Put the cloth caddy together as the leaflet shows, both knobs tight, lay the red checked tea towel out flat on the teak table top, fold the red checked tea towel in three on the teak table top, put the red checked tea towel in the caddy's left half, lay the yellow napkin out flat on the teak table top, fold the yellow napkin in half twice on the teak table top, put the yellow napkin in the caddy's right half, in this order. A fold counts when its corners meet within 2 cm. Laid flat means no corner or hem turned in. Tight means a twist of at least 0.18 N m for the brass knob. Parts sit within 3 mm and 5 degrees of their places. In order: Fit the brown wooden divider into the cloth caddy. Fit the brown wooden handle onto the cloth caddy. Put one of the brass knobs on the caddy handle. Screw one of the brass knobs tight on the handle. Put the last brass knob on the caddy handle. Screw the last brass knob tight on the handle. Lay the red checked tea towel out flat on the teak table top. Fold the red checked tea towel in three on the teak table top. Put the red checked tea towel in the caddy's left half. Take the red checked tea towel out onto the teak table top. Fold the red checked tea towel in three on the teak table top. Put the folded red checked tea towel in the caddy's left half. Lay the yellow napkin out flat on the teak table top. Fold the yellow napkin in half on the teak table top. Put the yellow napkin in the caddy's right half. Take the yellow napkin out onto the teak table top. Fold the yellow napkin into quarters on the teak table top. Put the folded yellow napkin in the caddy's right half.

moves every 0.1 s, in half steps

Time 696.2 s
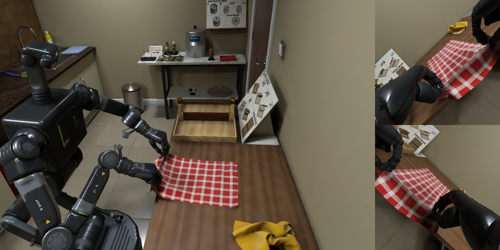C533 R455689443525597504596474511000t517543622i523557624m506555623r490543556l478542551e383687380 L461689493522597494407523529000t515458623i524447625m506447624r490457556l478458551e409679576

hold
L497498501
R496504500 L497502501
R494508499 L495508502
R494510499 L495510502
R496510500 L495510502
R495512502 L496508500
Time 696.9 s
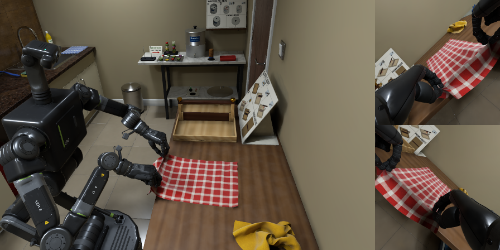C533 R455691443525597504596474511000t517543622i523557624m506555623r490543556l478542551e381688380 L460691494522597494407523530000t515458623i524447625m506447624r490457556l478458551e408679577

R496512500 L496510500
R496510500 L497510501498502499500
R498508499 L496510503
R498510499 L496510503
R498510499500498500500 L497510501
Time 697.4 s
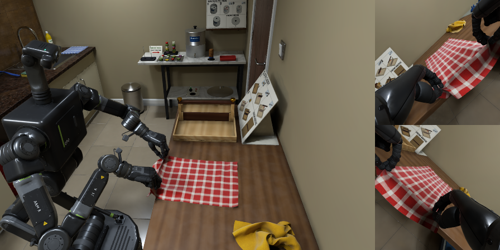C533 R454694443525597504596474511000t517543622i523557624m506555623r490543556l478542551e379689380 L459693494522597493408523530000t515458623i524447625m506447624r490457556l478458551e406680578

R497510501 L498510499
R500508500 L500510500
R503508499499500502500 L503508499501500503500
R505506498498500504500 L507506499503500504500
R509504500499500506500 L510502498503500504500
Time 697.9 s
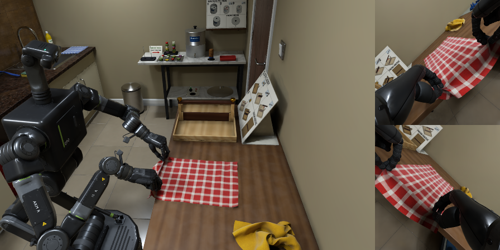C533 R455697443524597504596476512000t517543622i523557624m506555623r490543556l478542551e378689380 L460696494521598493407522530000t515458623i524447625m506447624r490457556l478458551e405681578

R511502501 L512502499503500504500
R512502499500500504500 L512502499501500503500
R512500499 L512502499501500503500
R512500499 L510500498501500503500
R511500501499500502500 L510498498501500503500
